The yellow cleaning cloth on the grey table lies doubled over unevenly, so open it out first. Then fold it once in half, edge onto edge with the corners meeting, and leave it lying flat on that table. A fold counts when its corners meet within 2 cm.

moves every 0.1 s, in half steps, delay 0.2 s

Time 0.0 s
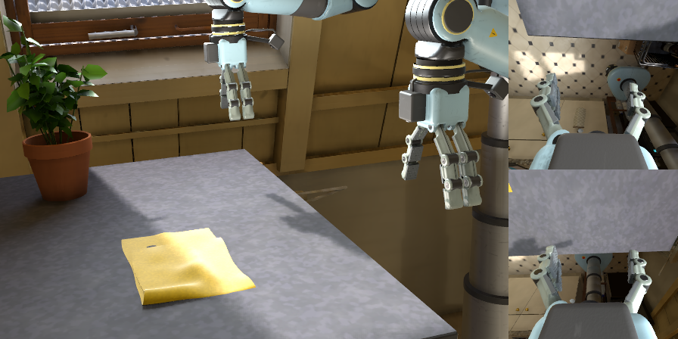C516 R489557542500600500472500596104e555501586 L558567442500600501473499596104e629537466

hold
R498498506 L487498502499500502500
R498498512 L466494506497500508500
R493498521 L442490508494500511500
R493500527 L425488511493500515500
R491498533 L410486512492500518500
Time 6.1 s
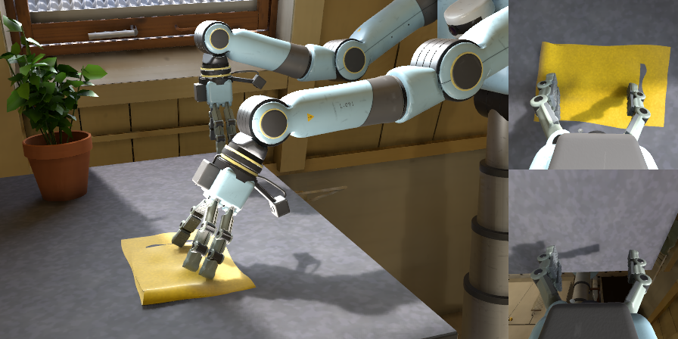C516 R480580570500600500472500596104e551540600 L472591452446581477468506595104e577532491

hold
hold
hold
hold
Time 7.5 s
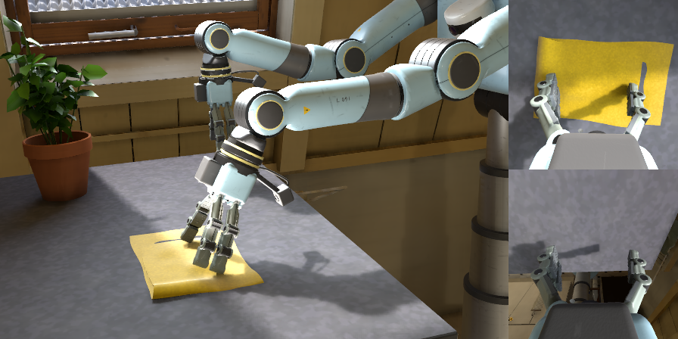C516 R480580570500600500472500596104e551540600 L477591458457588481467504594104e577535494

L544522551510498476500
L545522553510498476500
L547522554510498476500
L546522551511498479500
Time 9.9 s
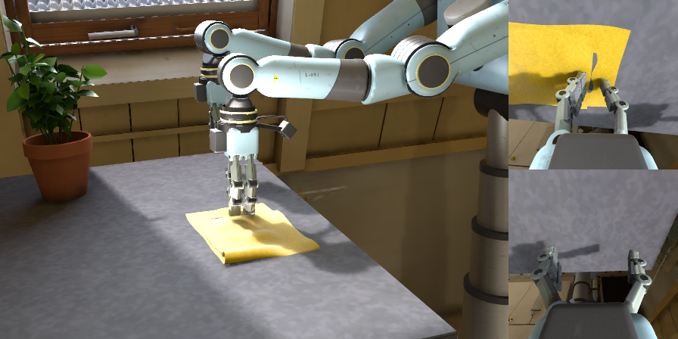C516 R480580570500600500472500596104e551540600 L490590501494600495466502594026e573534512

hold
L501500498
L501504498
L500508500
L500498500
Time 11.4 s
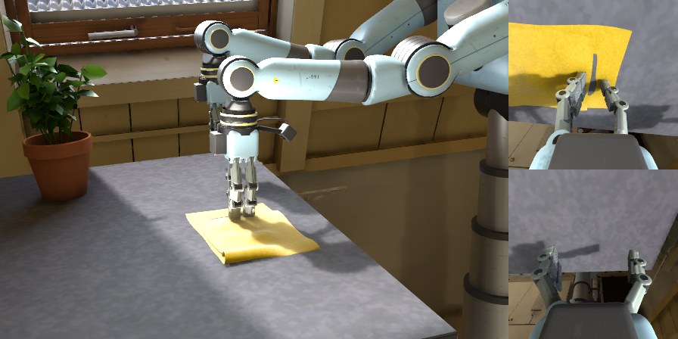C516 R480580570500600500472500596104e551540600 L490590500494600496466502594026e573534512

L505504491
L506506489500500500514
L506506487
L506506489502502501514
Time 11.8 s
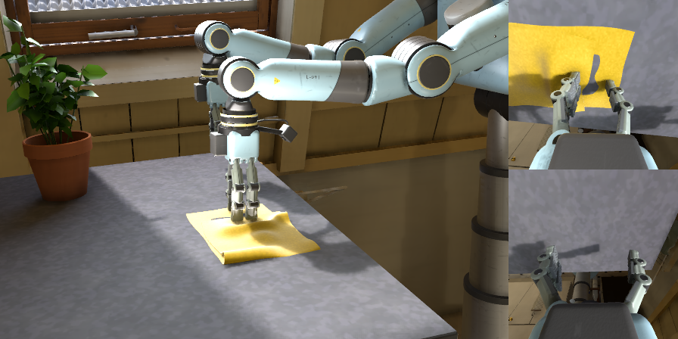C516 R480580570500600500472500596104e551540600 L491591499494600495466503594051e573535512

L506506489
L506506489500500500514
L506506487
L506506489
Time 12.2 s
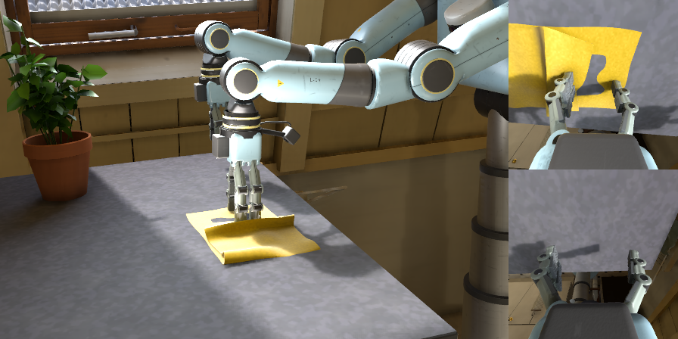C516 R480580570500600500472500596104e551540600 L491591497493600496467502594067e574536510

L505506491
L504508493
hold
hold
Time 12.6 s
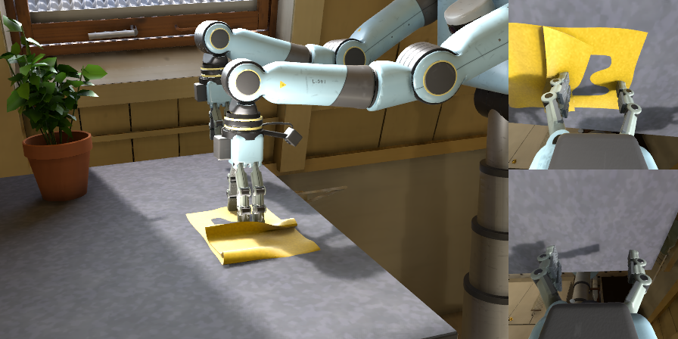C516 R480580570500600500472500596104e551540600 L492591495493600496466501594076e575537509

hold
L503486499
L504470493501500498490
L508466475500500500490
L518474453501500498488
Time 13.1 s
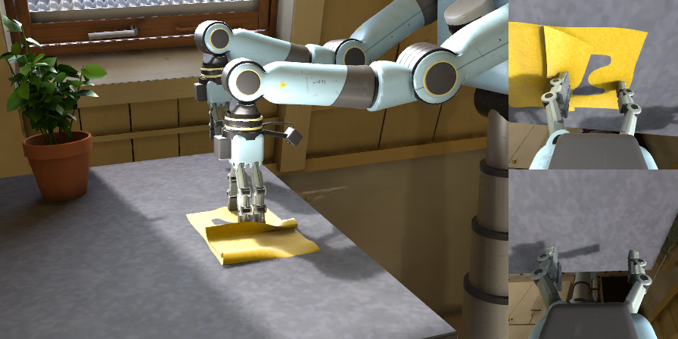C516 R480580570500600500472500596104e551540600 L492590495494600496466502594076e575537509

L523488444503500497500
L522496442503500497497
L520502454
L513500468
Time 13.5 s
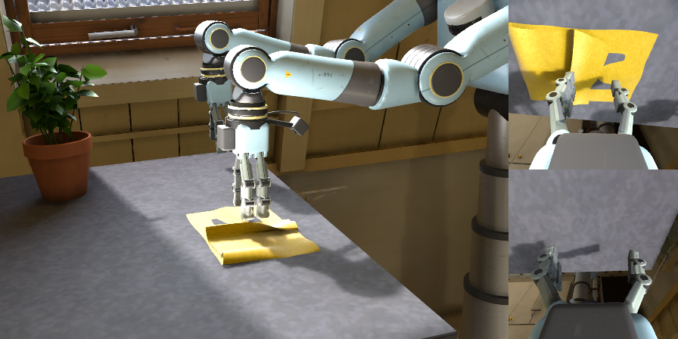C516 R480580570500600500472500596104e551540600 L496585485495600498466501594060e576537502

L508500484
hold
hold
hold
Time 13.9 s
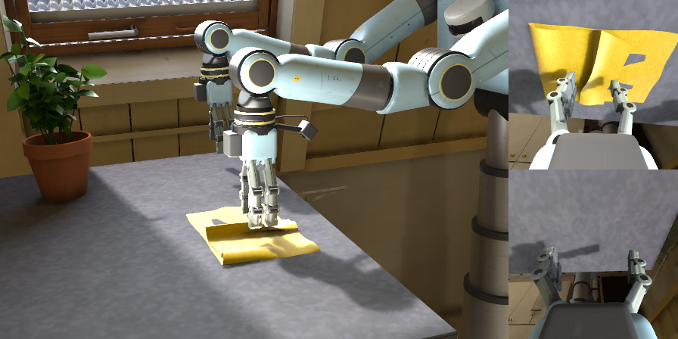C516 R480580570500600500472500596104e551540600 L498585479496600498466500594059e577538500

L501508498500492500496
L499516496502486501492
L499516496502488501500
L501512498500494500492
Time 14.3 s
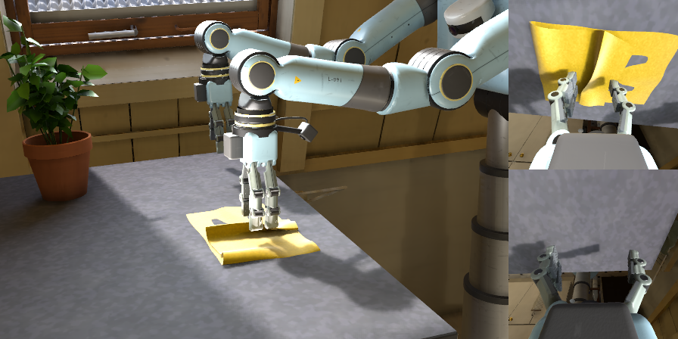C516 R480580570500600500472500596104e551540600 L498587478496600498462500592051e577538499

L502508501
hold
L502502501
hold
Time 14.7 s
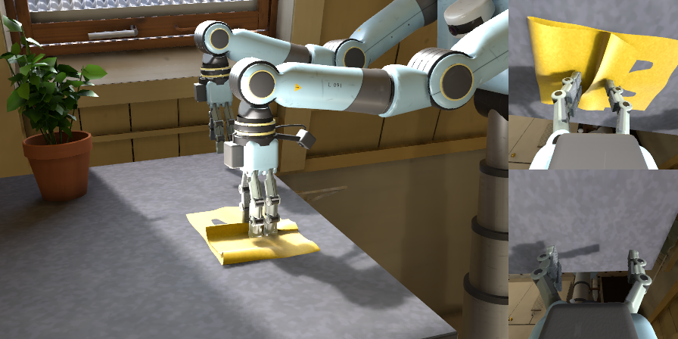C516 R480580570500600500472500596104e551540600 L498589478496600498459500591042e577538499

L500500500500500500460
L500498500500500500460
L502498501500500500464
L502498501
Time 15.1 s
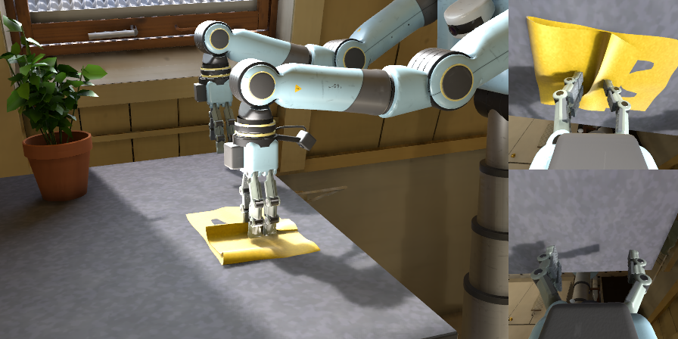C516 R480580570500600500472500596104e551540600 L498590478496600498459500591024e577538499

hold
hold
hold
hold
